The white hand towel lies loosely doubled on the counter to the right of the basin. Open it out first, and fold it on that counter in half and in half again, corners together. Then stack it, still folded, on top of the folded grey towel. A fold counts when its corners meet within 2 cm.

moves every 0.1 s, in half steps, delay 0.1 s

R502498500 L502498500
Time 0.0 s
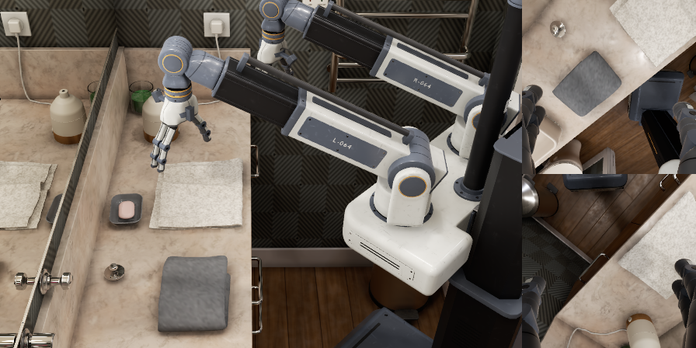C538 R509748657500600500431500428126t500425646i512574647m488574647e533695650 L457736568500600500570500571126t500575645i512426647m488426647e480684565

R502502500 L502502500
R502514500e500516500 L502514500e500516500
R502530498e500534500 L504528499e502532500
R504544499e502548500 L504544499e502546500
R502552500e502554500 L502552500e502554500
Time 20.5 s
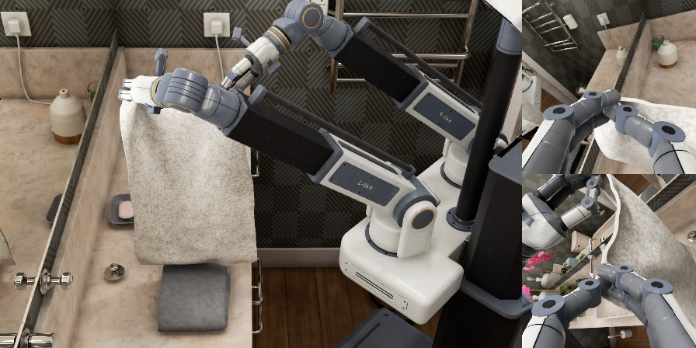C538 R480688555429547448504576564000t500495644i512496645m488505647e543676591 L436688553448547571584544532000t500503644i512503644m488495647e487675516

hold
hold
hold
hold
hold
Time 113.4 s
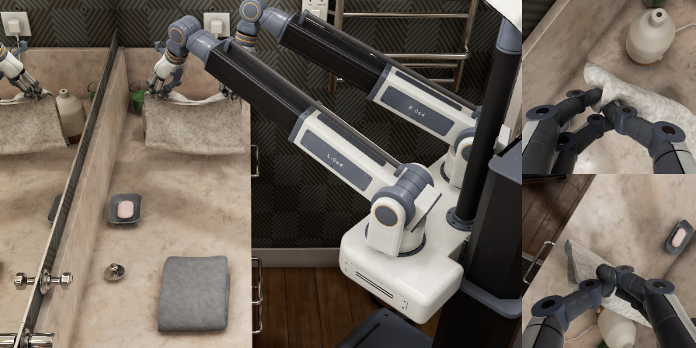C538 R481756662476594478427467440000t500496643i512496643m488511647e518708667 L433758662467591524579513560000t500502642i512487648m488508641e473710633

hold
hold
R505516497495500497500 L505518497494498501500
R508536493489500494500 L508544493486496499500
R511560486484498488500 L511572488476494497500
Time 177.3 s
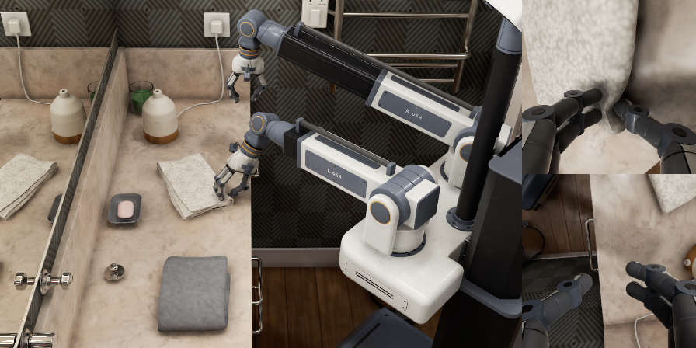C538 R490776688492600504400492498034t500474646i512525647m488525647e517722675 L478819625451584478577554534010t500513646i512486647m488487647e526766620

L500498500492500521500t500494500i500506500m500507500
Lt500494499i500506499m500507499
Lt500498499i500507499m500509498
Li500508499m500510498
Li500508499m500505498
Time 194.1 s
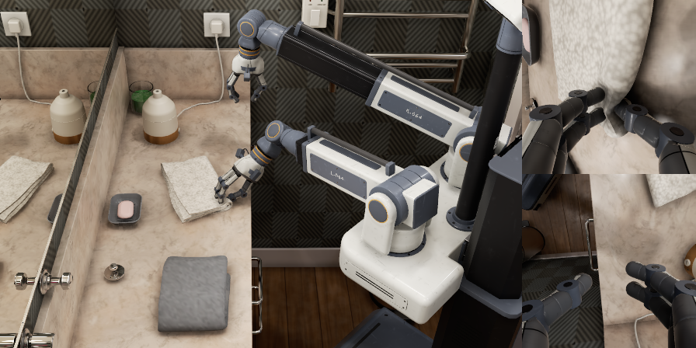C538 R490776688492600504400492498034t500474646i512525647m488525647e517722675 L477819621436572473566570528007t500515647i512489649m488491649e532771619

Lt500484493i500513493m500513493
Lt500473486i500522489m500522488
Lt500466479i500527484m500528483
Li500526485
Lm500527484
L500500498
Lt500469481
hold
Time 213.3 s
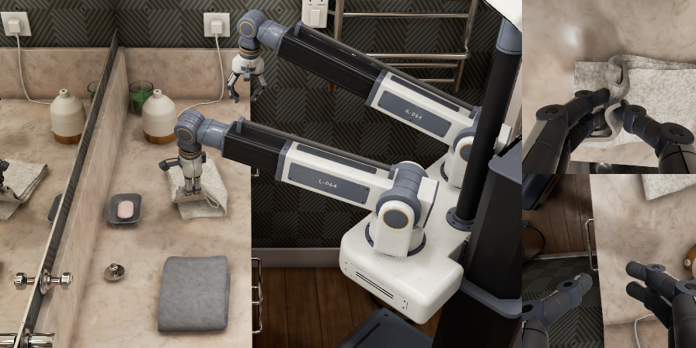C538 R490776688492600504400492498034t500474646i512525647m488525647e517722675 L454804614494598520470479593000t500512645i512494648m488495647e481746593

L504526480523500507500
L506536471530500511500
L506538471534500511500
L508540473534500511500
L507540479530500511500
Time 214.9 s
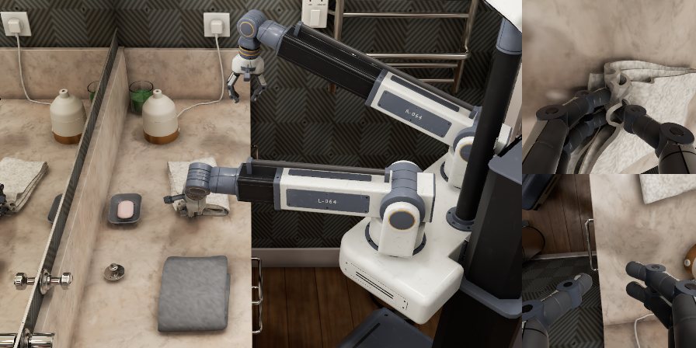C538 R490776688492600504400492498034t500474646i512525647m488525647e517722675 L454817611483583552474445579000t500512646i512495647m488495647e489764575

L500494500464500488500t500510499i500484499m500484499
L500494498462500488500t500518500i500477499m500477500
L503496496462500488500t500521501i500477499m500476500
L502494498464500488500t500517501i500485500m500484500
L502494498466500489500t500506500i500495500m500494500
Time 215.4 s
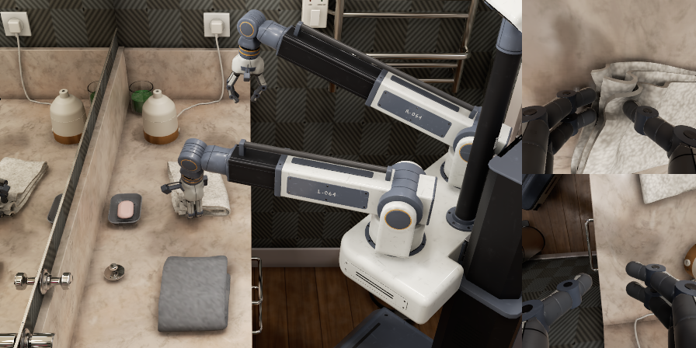C538 R490776688492600504400492498034t500474646i512525647m488525647e517722675 L454817610492597523470476592039t500529645i512473646m488473646e482757589

L503494496468500489500t500500501i500500501m500500501
L503492496470500489500
L502492498471500490500t500497500
L503492496475500491500m500501500
L503494496479500493500t500498500
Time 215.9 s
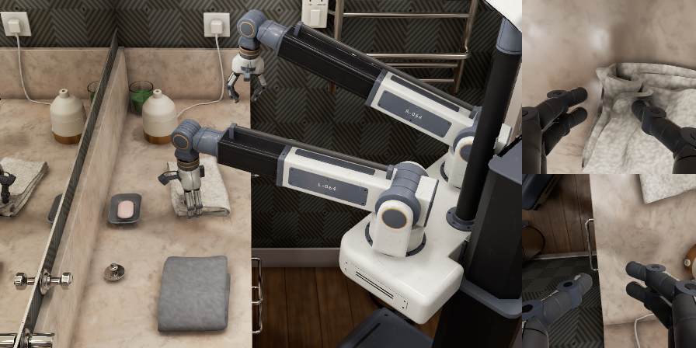C538 R490776688492600504400492498034t500474646i512525647m488525647e517722675 L455816609501600498469502595044t500531646i512471647m488470647e477755600

L503494495483500494500
L503494496485500495500
L503494495487500495500t500499500
L503496496490500498500
L503496496494500499500
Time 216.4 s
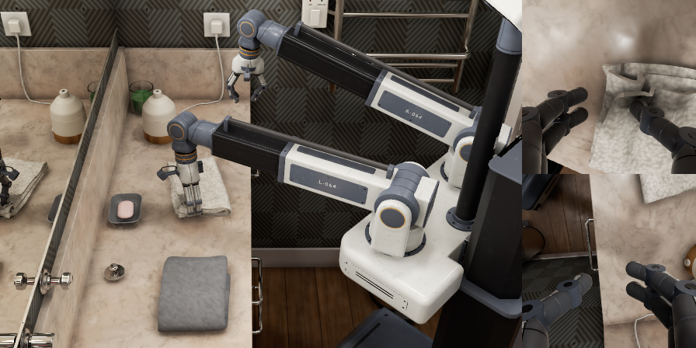C538 R490776688492600504400492498034t500474646i512525647m488525647e517722675 L455815608506598482470519593041t500529646i512471647m488471647e474755608

Lt500501500
hold
hold
hold
L502500500509500504500t500495500i500505500m500506500
L502502502517500506500
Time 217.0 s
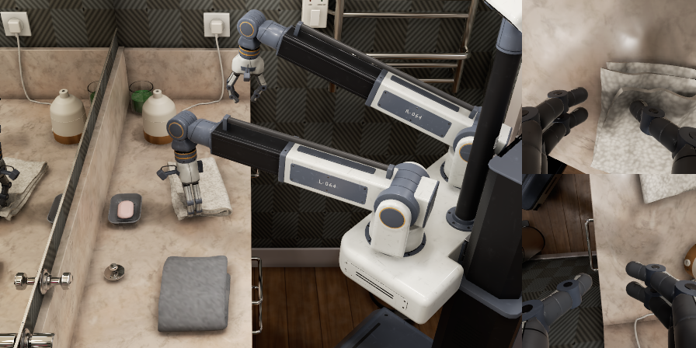C538 R490776688492600504400492498034t500474646i512525647m488525647e517722675 L455815608506598480470520593042t500530646i512471647m488471647e474755608

L501500504513500505500t500495500i500505500m500506500
L499498506t500495500i500505500m500506500
L498498508t500495500i500505500m500506500
L501498506t500495500i500505500m500506500
L501498506498500500500t500495500i500505500m500506500
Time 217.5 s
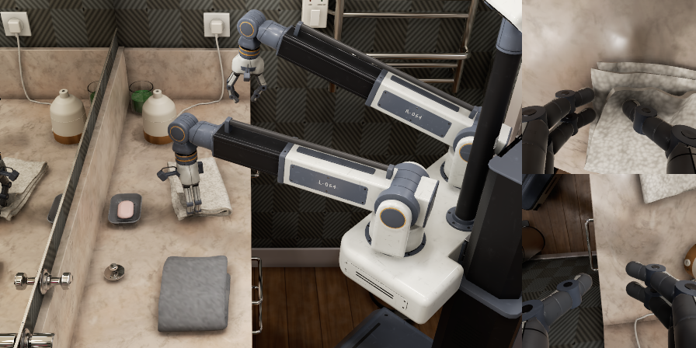C538 R490776688492600504400492498034t500474646i512525647m488525647e517722675 L455816609504599488470513594024t500521646i512479647m488481647e475755606

L501498506t500495500i500505500m500506500
L499498506496500499500t500495500i500505500m500506500
L499498504496500499500t500495500i500505500m500506500
L499498506496500499500t500495500i500505500m500506500
L501496506496500499500t500495500i500506500m500506500
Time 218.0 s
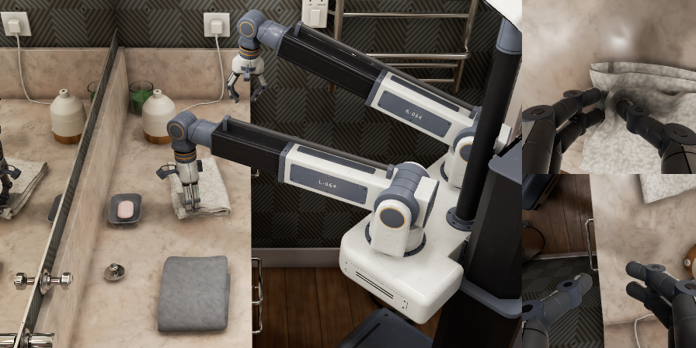C538 R490776688492600504400492498034t500474646i512525647m488525647e517722675 L454816611505599485470516594010t500514646i512486647m488488647e473756609

L501496506t500495500i500506500m500507499
L501498506t500494500i500506500m500508499
L499498506t500494500i500506500m500508499
L499498504504500501500t500493499i500507499m500508499
L502498502t500498499i500507499m500506498
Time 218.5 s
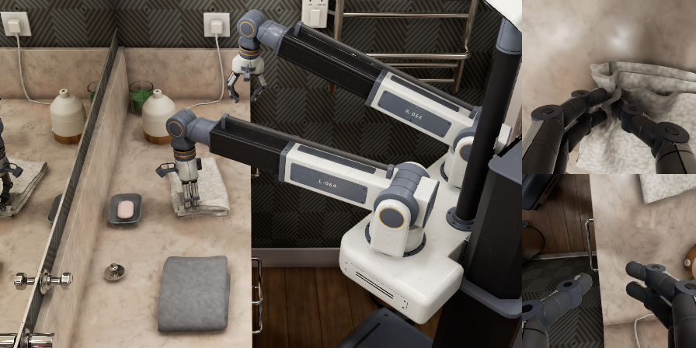C538 R490776688492600504400492498034t500474646i512525647m488525647e517722675 L453816613505599484470516594001t500510647i512492648m488492649e473756610

L502498500506500501500i500508499m500505498
Lt500489495i500508496m500511495
Lt500477488i500516491m500520490
Lt500467480i500523486m500528485
Lt500466478i500525485m500529483
hold
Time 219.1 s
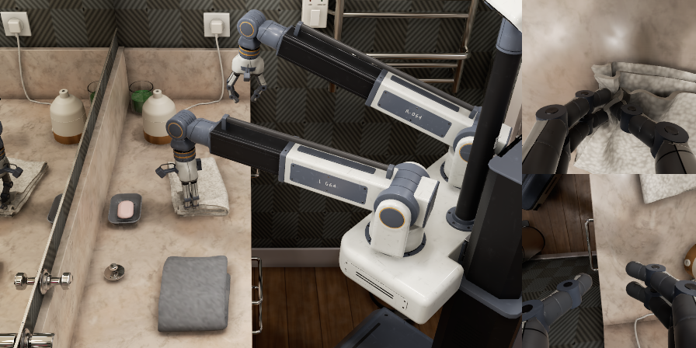C538 R490776688492600504400492498034t500474646i512525647m488525647e517722675 L453816613504599487470514594000t500508646i512495647m488494648e473756609

hold
L503488495507500504500
L506478491517500506500
L506474489519500506500
L504478491515500505500
L503486496509500504500
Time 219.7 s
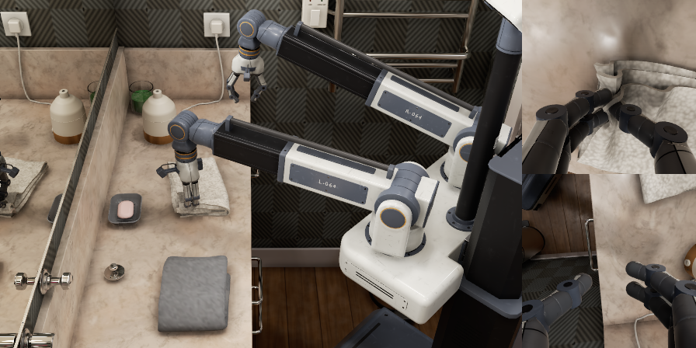C538 R490776688492600504400492498034t500474646i512525647m488525647e517722675 L454813612502600496470505595000t500508646i512495647m488494648e475753604

L502492498
hold
hold
hold
Lm500510493
Lm500490499
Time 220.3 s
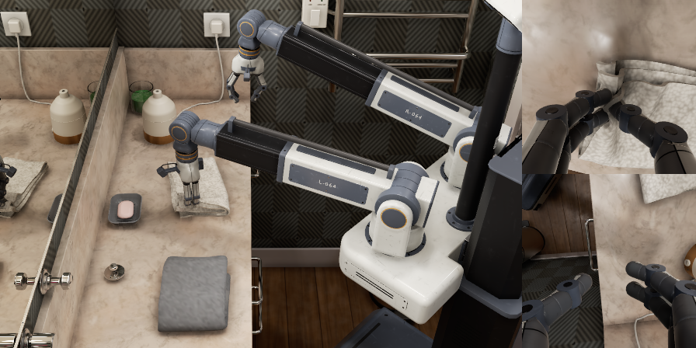C538 R490776688492600504400492498034t500474646i512525647m488525647e517722675 L454812611500600500470500595000t500508646i512495647m488493648e477752601

hold
Lm500490498
Lm500488499
Lm500487500
Lm500490500
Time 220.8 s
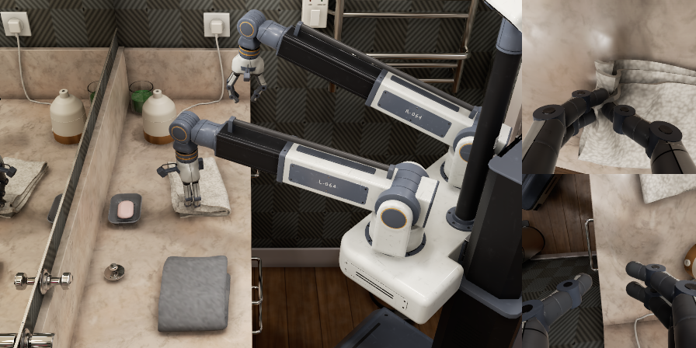C538 R490776688492600504400492498034t500474646i512525647m488525647e517722675 L454812611500600500469500595000t500500643i512492648m488478647e477752601

hold
hold
hold
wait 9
L496498499
L490500500
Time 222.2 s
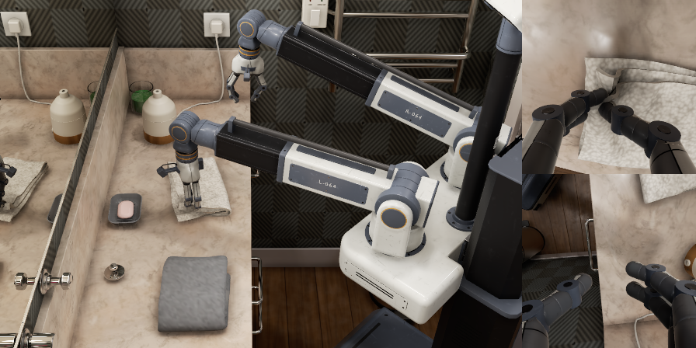C538 R490776688492600504400492498034t500474646i512525647m488525647e517722675 L454812611500600500470500595000t500498642i512491648m488471647e476752601

L487502501
L489502502
L494498501
hold
L502496498
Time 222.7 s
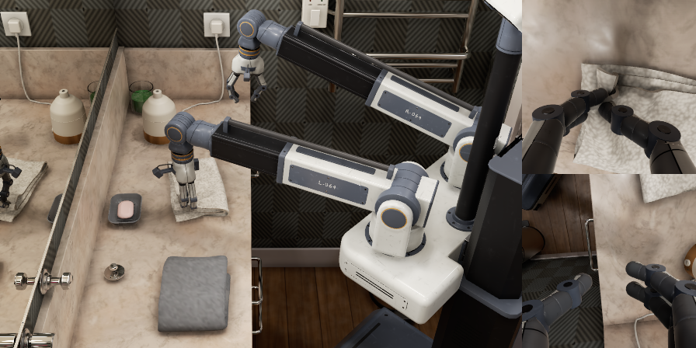C538 R490776688492600504400492498034t500474646i512525647m488525647e517722675 L451813612500600500469500595000t500498642i512491648m488471647e474752602

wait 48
Lm500502500
Lm500511502
Lm500521494
Lm500521493
Lm500521492
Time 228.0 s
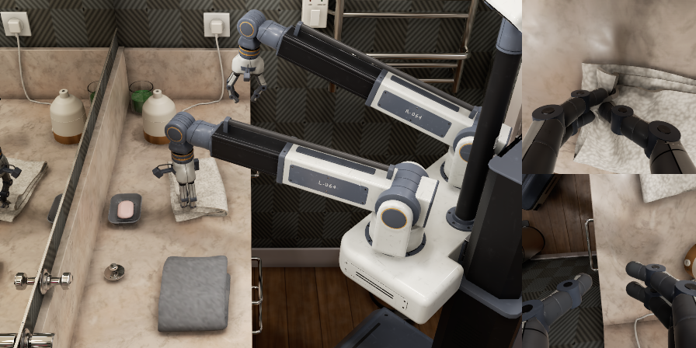C538 R490776688492600504400492498034t500474646i512525647m488525647e517722675 L451813612500600500470500595000t500498642i512491648m488483645e474752601

Lm500519492
hold
Lm500519492
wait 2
Li500490498m500519492
hold
Li500490498
Li500486500
Li500488500
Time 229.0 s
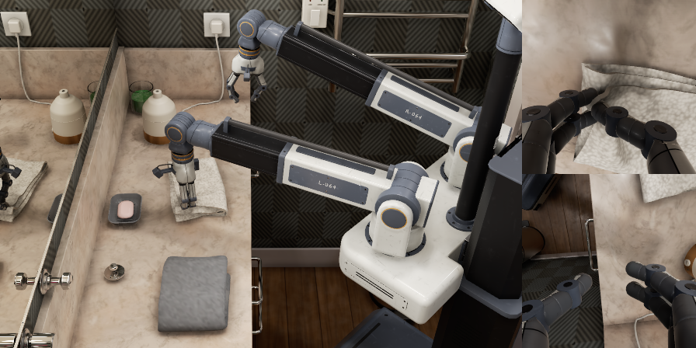C538 R490776688492600504400492498034t500474646i512525647m488525647e517722675 L451813612500600500470500595000t500490637i512479646m488483646e474752601

hold
hold
hold
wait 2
L501500496
L502504492
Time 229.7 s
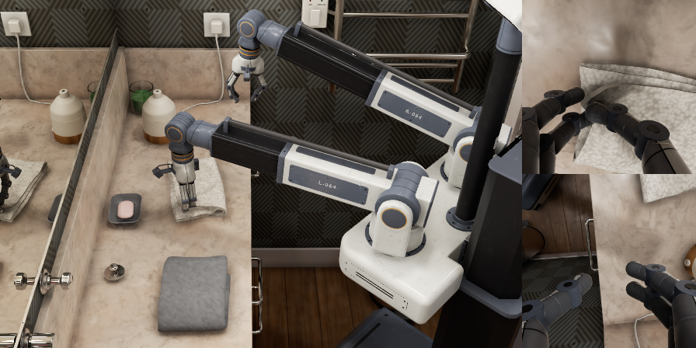C538 R490776688492600504400492498034t500474646i512525647m488525647e517722675 L451813612500600500470500595000t500487635i512468647m488483646e474752601

L502508490
L502506492
L501502496
hold
L502498498
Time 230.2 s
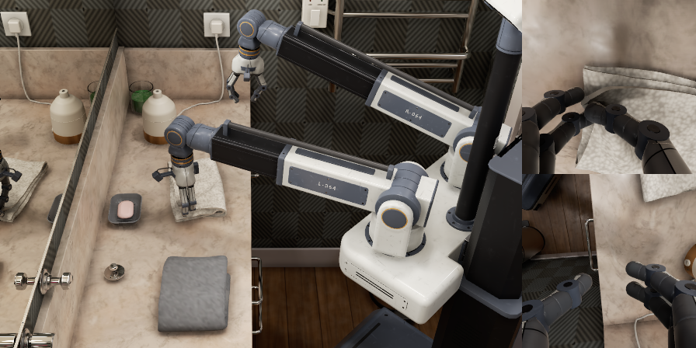C538 R490776688492600504400492498034t500474646i512525647m488525647e517722675 L451815610500600500470500595000t500486635i512468647m488482646e474754600

hold
hold
hold
L503494496t500529510i500511500m500496501
L504492493t500557508i500503500m500486501
L504492491t500554507i500500499m500481501
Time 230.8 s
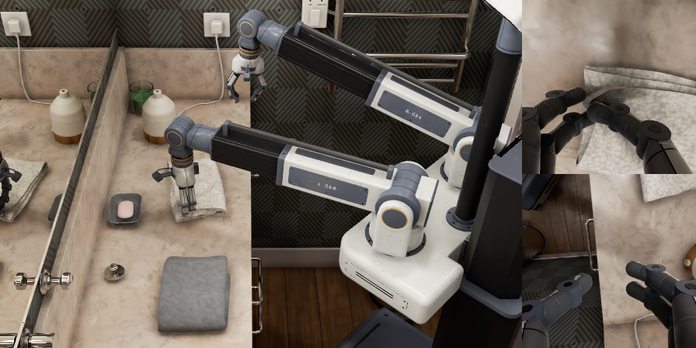C538 R490776688492600504400492498034t500474646i512525647m488525647e517722675 L451814610500600500470500595001t500495638i512472647m488483646e474754600

L504492491t500534503i500496500m500485501
L506492491t500504501m500495500
L506490491t500494501m500501500
L506490491
L504490491
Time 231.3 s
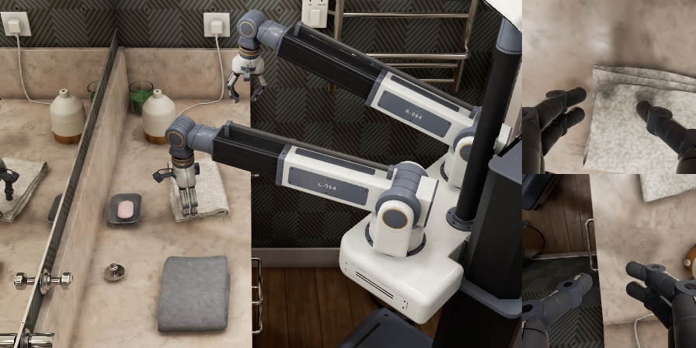C538 R490776688492600504400492498034t500474646i512525647m488525647e517722675 L452813607500600500470500595049t500535645i512469647m488468647e475753598

L504492491
L504492493
L506492493
L506492493
L503494495
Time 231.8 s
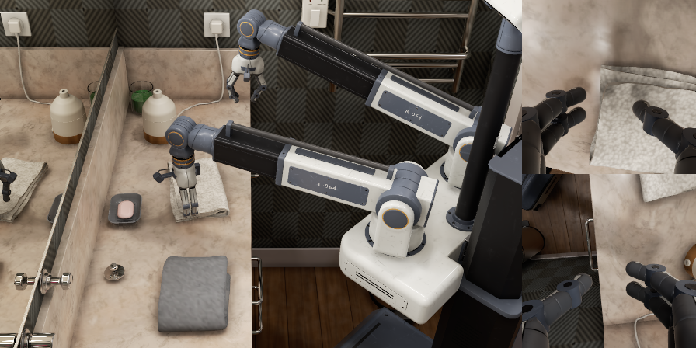C538 R490776688492600504400492498034t500474646i512525647m488525647e517722675 L452811605500600500469500595047t500533645i512469647m488469647e476751596

hold
hold
hold
L511484504500502500500
L519472508500504500500
L520466510500504500500
